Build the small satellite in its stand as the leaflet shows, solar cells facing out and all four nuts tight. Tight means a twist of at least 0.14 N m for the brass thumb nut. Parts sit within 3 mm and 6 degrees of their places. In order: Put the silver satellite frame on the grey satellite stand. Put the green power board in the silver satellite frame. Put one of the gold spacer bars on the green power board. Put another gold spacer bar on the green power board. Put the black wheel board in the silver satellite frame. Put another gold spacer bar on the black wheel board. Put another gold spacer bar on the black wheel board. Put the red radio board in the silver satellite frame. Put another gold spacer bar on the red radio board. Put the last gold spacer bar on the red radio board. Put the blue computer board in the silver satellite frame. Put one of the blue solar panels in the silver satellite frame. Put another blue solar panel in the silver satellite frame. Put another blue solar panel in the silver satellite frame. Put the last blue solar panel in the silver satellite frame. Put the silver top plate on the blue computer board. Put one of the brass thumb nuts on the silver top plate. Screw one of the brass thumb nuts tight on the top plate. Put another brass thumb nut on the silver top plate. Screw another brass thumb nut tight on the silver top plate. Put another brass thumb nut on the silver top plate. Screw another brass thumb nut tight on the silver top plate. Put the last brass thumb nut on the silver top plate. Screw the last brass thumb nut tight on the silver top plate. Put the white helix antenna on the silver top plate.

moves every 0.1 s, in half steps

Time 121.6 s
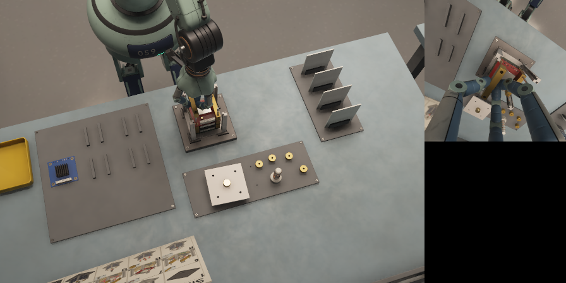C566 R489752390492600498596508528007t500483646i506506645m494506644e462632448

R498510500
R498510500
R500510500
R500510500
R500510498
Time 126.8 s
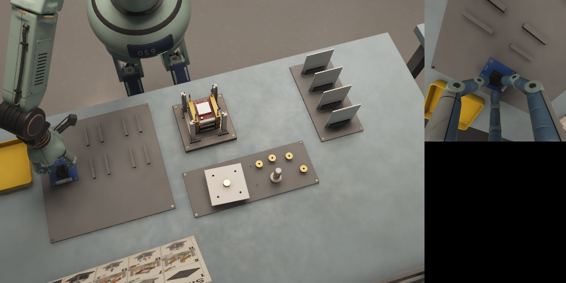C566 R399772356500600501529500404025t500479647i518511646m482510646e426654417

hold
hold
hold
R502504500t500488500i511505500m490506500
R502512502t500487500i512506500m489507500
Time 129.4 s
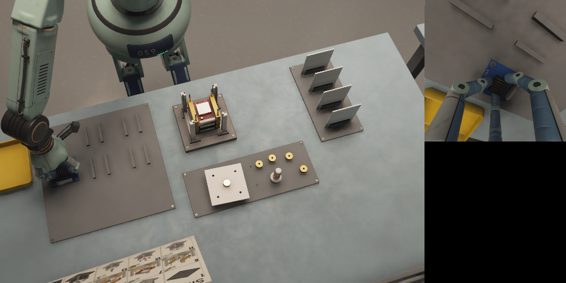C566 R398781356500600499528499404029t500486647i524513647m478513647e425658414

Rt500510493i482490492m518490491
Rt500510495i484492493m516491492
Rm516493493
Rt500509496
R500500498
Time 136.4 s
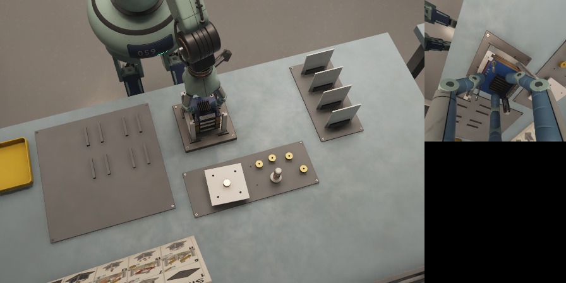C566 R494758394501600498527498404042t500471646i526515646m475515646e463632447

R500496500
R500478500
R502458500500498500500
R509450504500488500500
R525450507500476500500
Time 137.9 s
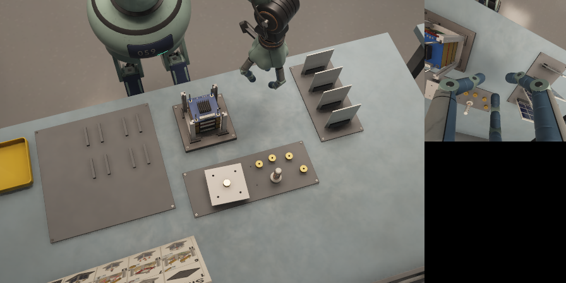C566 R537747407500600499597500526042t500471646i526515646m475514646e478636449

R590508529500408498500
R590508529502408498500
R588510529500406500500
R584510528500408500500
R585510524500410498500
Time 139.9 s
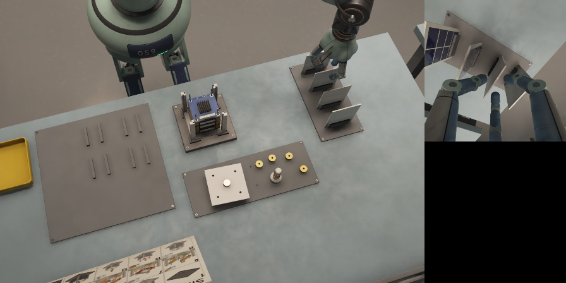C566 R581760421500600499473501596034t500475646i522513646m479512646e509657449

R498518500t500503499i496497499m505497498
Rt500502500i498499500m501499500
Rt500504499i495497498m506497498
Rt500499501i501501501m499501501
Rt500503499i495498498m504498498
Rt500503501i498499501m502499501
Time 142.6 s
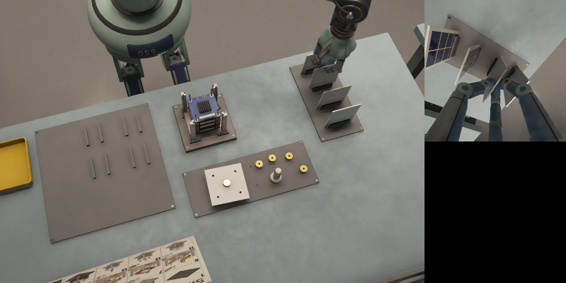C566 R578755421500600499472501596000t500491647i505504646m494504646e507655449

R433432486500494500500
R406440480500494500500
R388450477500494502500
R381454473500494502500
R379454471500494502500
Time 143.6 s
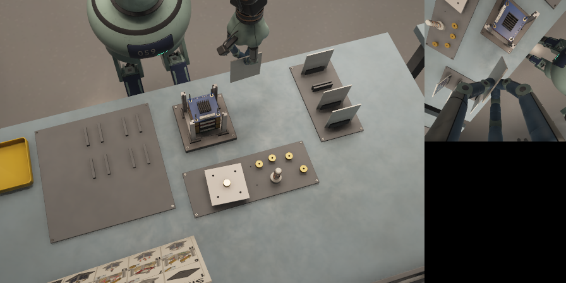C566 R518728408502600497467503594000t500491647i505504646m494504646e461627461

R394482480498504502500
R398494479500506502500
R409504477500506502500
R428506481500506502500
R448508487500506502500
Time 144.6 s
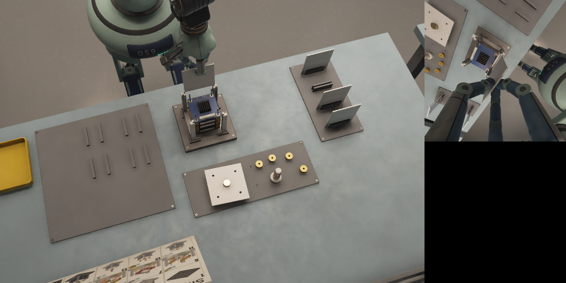C566 R491732403501600497472504596000t500491647i505504646m494504646e451625469

R500500500
hold
R502504500500498502500
R504506503499496504500
hold
hold
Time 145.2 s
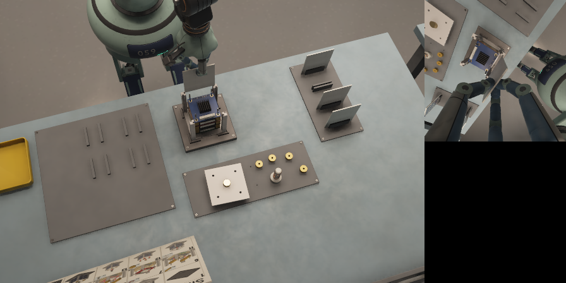C566 R492733404500600496471503595000t500491647i505504646m494504646e451625468

hold
R498500500502500500500
R498502498502498502500
R498504498
R500508500
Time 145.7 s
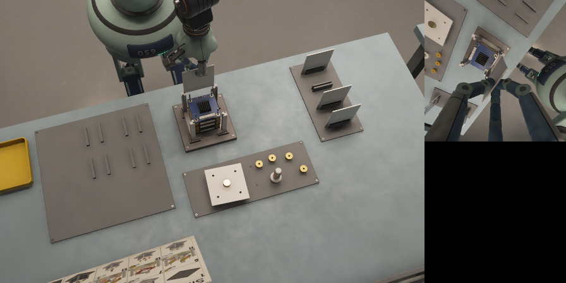C566 R491733403499600497470502595000t500491647i505504646m494504646e452625467

R500510502
R500510500
R500510500
hold
R500502500
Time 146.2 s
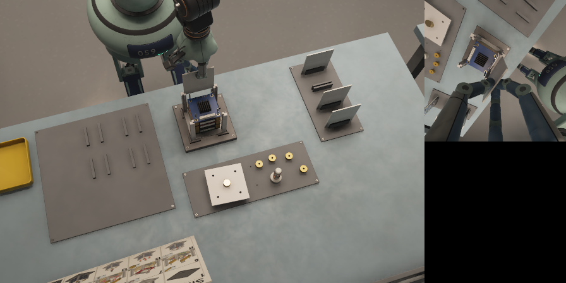C566 R491736403499600497470502595000t500491647i505504646m494504646e453625466

hold
hold
R500516500
R500534500
R502546500
R504552501
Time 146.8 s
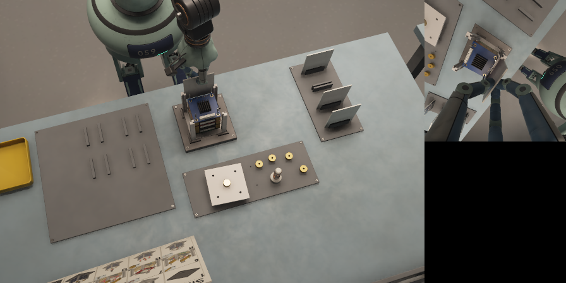C566 R491744403499600497470502595000t500491647i505504646m494504646e455626463

R502552500
R500550500
R498544500
R498536500
R498526500
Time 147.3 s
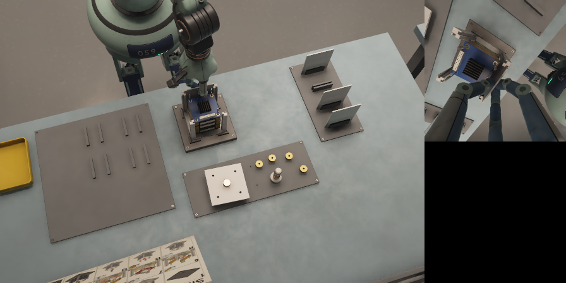C566 R491756403499600497470502595000t500491647i505505646m494504646e460629455

R498518500
R498510500
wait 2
Rt500511495i489492493m512493493
Rt500504499i496497498m504498498
R502500498t500499500i501500500m499500500
Rt500497500i503501500m497501500
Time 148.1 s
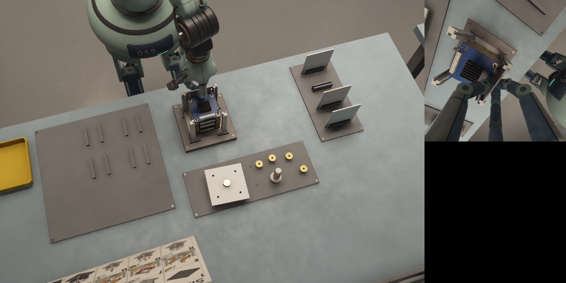C566 R491758403499600497470502595003t500489647i506506646m493506647e461630453

Rt500495499i504502499m496502499
Rt500493499i508503499m493503499
Rt500496500i509503501m493503500
Ri507502501
Ri502500501m498500501
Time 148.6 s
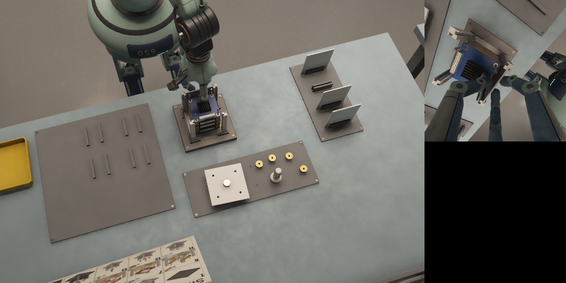C566 R491758403499600497470502595018t500483647i515509646m485509646e461630453

R500498502
Rm501499500
hold
R498500500
hold
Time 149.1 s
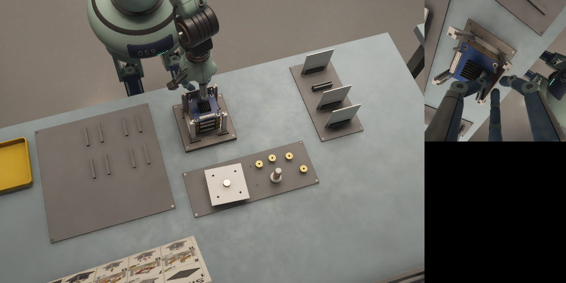C566 R491757403499600497470502595017t500483647i514509647m486508647e460630453

R500500500
R500496500
R500480498
R501464494
R513452497502498500500
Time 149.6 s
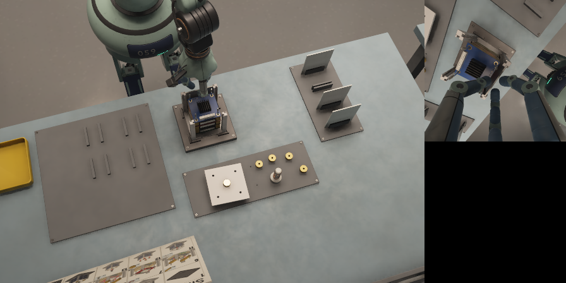C566 R491752403499600497469502595017t500483647i514509647m486508647e459628456

R533450501
R562464505502496500500
R591480507500494500500
R611496507500494498500
R619506506502494498500
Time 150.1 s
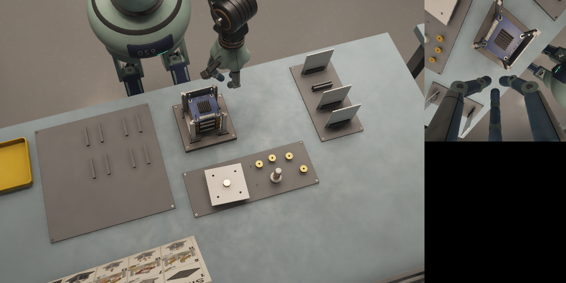C566 R514745404499600498465502594017t500483647i514508647m486508647e464630455

R621510507
R627512508502498498500
R623516507
R624518505501502496500
R628516502501504496500
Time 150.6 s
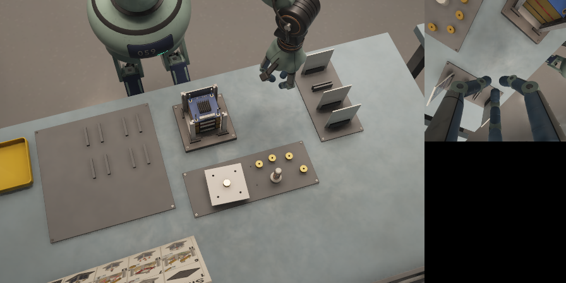C566 R548749405499600499465500594017t500483647i514509647m486508647e484640447

R628514502500504498500
R620512503500506498500
R610510502501508496500
R596510502501506496500
R582512501500506498500
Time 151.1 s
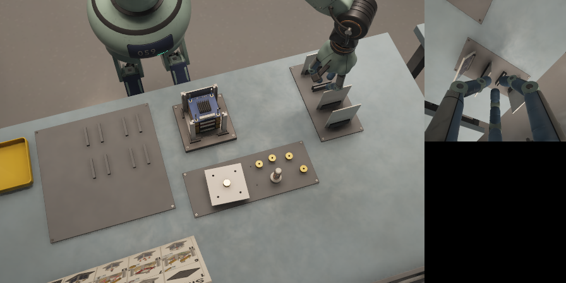C566 R578751406499600500470500595017t500483647i514508647m486508647e505656443

R563514501
R543512501500504498500
R520506500
R504502499
hold
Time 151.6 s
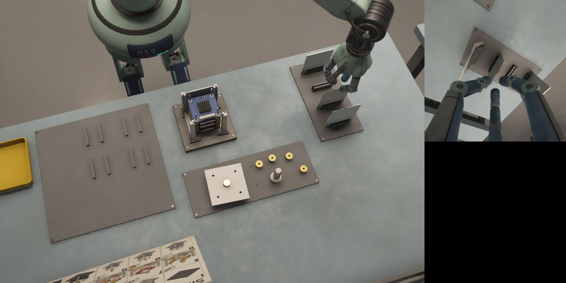C566 R586754406500600500472500596017t500483647i514508646m486508647e512664442

hold
R496516497t500495500i505503500m495503500
R495532495498500498500t500494500m494503500
R497536495i505503500m495503500
R500528500
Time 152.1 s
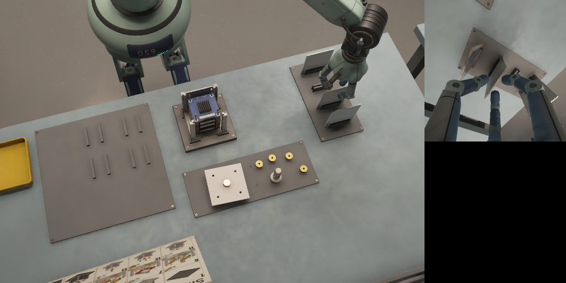C566 R585760405501600500472500596028t500478647i519511646m481511647e512665441

R500516502
hold
hold
Rt500506500i496497500m504498500
hold
R502500498t500506500i496497500m504498500
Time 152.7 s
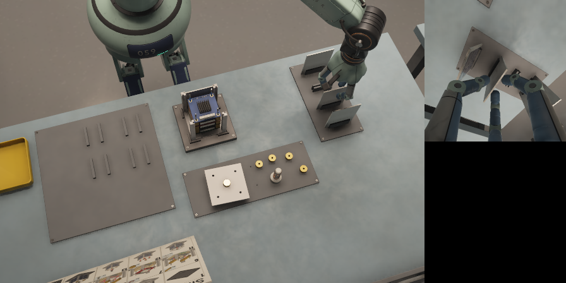C566 R585761405501600500472500596023t500482647i518510647m482510647e512666441

Rt500506500i495498500m505497500
Rt500506500i496498500
Rt500506500i495498500m505497500
Rt500506500i495497500m505497500
Rt500506500m505497500
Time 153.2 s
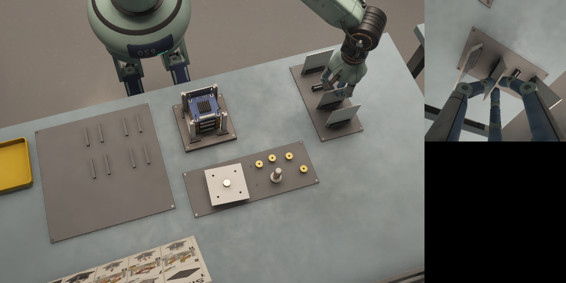C566 R585761405501600500472501596009t500490647i512507647m488507647e513666441

Rt500501499i495497499m501500499
Ri495496499
R500500502i495496499
Rt500506498i497497498m504497498
Rt500511495i491494494m510493495
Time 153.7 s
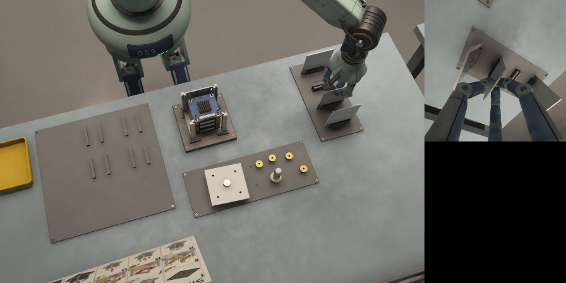C566 R585761405501600500472500596005t500489647i508505647m490507646e513666441

Rt500515492i486491489m515490491
Rt500515492i485489489m514490491
R498496500500502500500i487489490
R494480499500504500500m512491492
R484460499500508500500
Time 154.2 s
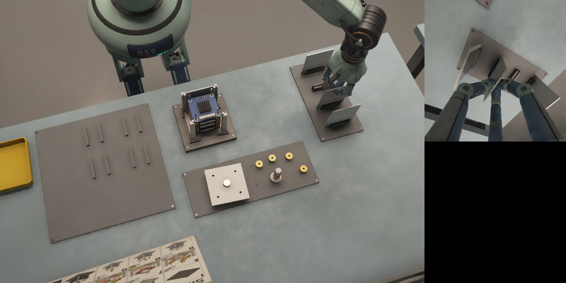C566 R585759405501600500474501596000t500492647i506505645m494505645e512665442

R460444498502524500500
R432438494502540502500
R404440488500554502500
R387450483499564504500
R378456479499570504500i489489491
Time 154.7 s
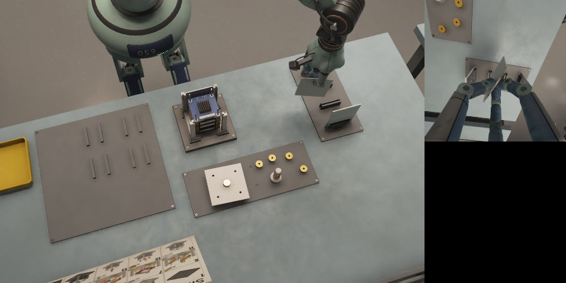C566 R564744403500600499514501599000t500492647i506505645m494505645e495648444

R376460476499570504500
R376462478499570504500
R377462481499570504500
R380460487499570504500
R386460490499568504500
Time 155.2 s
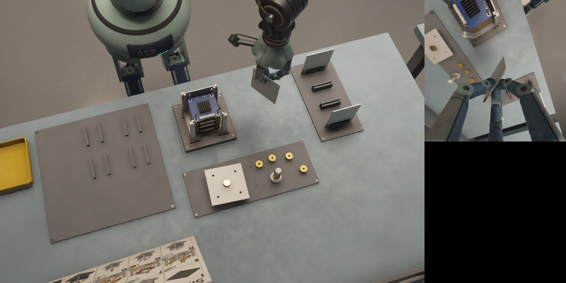C566 R531733398498600499572502569000t500492647i506505645m494505645e473633450

R392466490499562504500
R404476490499552504500
R426488491500540502500t500515492i490488492m511490493
R451498490500528502500
R473516492500518502500
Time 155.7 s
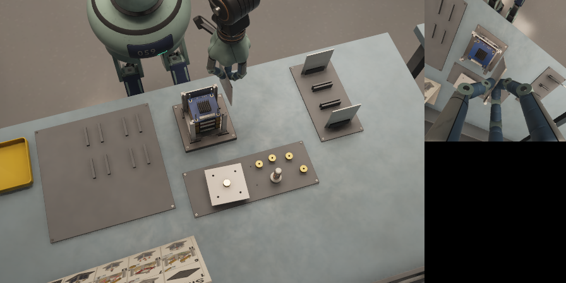C566 R508728396497600499595503531000t500491647i506505646m494505645e460628457

R489528496500508502500
R496520497
hold
hold
hold
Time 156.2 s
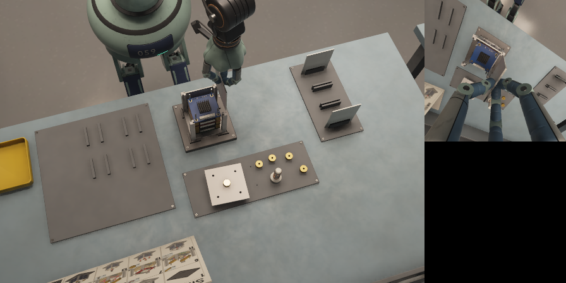C566 R506732395496600499596504528000t500491647i506505646m494505645e461629456

R500502500495502503500
R500504500493504505500
Rt501516491i490488492m510490492
R500500500498502500500
hold
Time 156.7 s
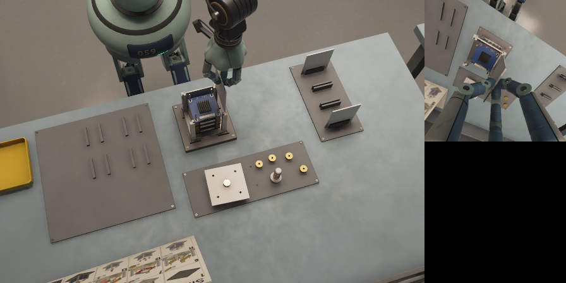C566 R506732395494600496597507525000t500491647i506505646m494505645e461629457

R500500500
hold
R502504502
R502506502502498500500
R500506500t501516491i491488492m509490493
R500508500
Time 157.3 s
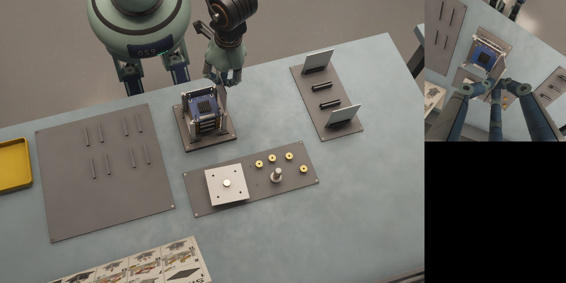C566 R507733395494600497596507526000t500491647i506505646m494505645e462629456

R500510500t501516491
R500510498t501516490
R500508498t501517490
Rt501517490m508490493
Rt501516490
Rt501517490
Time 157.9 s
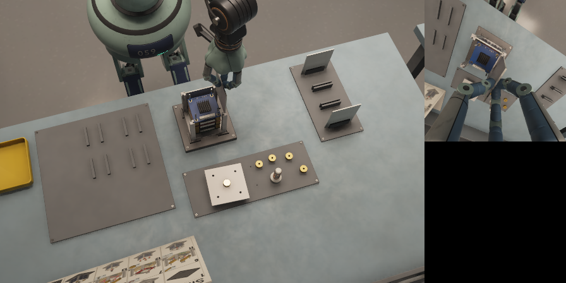C566 R507735395494600497596507526000t500491647i506505646m494505645e462629455

Rt501517490
R500510500t501517491
R502526500t501517491i492488493
R502540500t501517491
R502552498t501517490
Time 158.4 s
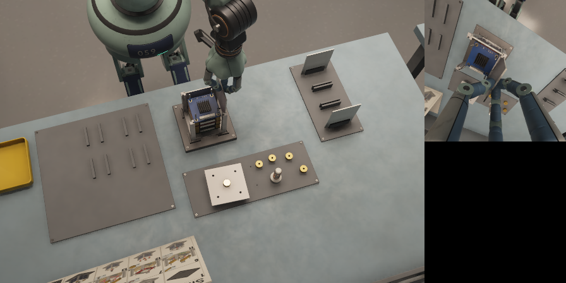C566 R507742395494600497596507526000t500491647i506505646m494505645e464630453

R500556500t502517490
R500556500t502517490m507490494
R500550500t502517490
R500540500t502517490
R500530498t502517490
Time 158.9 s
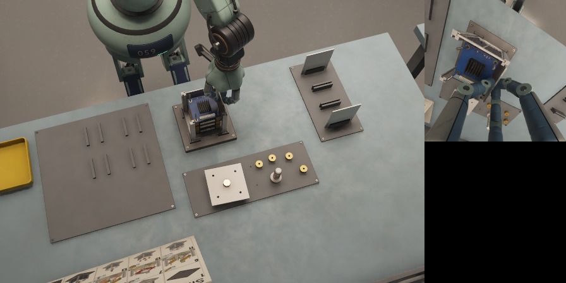C566 R507755395494600497596507526000t500491647i506505646m494505645e469634447

R500520498t502517490
R500510498t502517490
Rt502517490
Rt502517490
Rt502517490
Rt502516490i491490493m508492494
Rt501508496i496494497m503495497
Rt500499500i501500500m499500500
Rt500498500i502501500m498501500
R500500500t500496500i504502500m496502500
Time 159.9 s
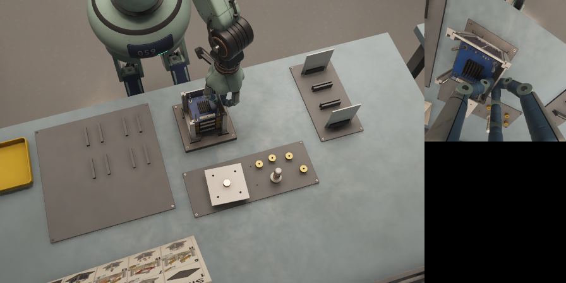C566 R507757395494600497596506526004t500489648i508505646m493506645e470635445

Rt500493499i506503500m493503500
R500500500i507503500m492503501
Rt500497499i504502500m496501501
Ri502501501
Rt500501500m500500501
hold
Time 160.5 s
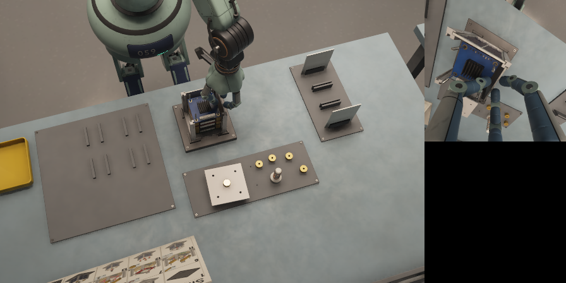C566 R507757395494600497596507526017t500483646i514509647m486508647e470635445

hold
hold
R500480500
R502460498
R511450506500492500500
R527450518502480500500
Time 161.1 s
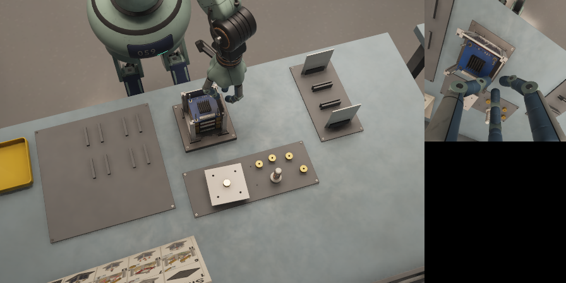C566 R508749396494600497595507530017t500483646i514509647m486508647e468633449

R554464534504464501500
R578484547504450499500
R593498554504440499500
R600506560506434499500
R605514565506432499500
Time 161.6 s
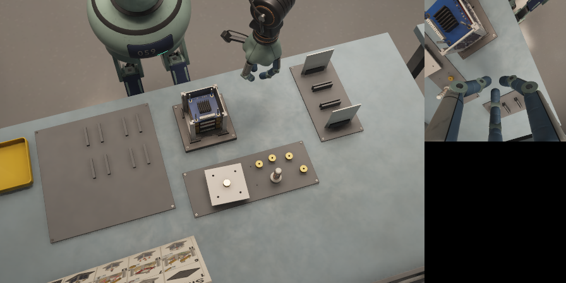C566 R532746410495600498566505575017t500483646i514509647m486508647e474634452

R605518565505430497500
R607516557505432495500
R609516553505432497500
R605516553503432496500
R595514553503436496500
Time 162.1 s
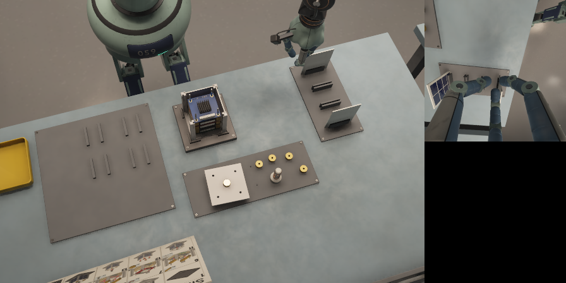C566 R561751425498600499507501600017t500483646i514509647m486508647e492641452

R582512550503444496500
R571514543503454496500
R555514532501466496500
R538512522501476496500
R518506510500488498500
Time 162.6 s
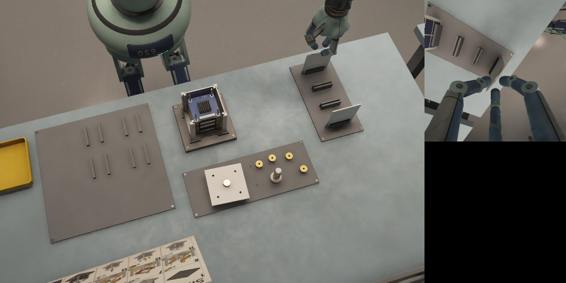C566 R577754435500600500473500596017t500483646i514509647m486508647e503649455

hold
hold
hold
hold
hold
R499516506t500493500i506503500m494503500
